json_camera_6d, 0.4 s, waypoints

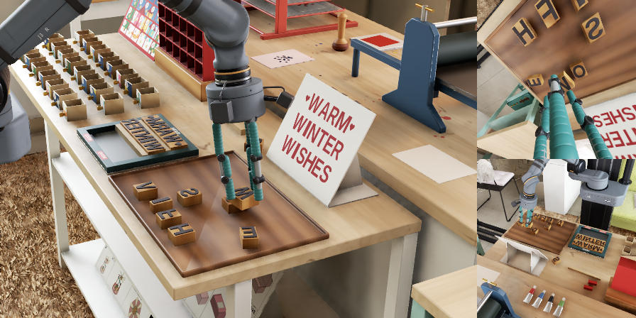R 17 55 1448, 13 95 29, -59 -16 79, 47. Base. Camera 766, 1 -90 -44
{"arm": {"position": [0.017, 0.055, 1.448], "rotation": [-0.801, 0.269, -0.536, -0.586, -0.163, 0.794], "gripper": 0.047}, "base": [0.000, 0.000, 0.000]}

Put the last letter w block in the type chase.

{"arm": {"position": [-0.032, 0.026, 1.495], "rotation": [-0.329, 0.422, -0.845, -0.924, 0.038, 0.380], "gripper": 0.043}, "base": [0.000, 0.000, 0.000]}
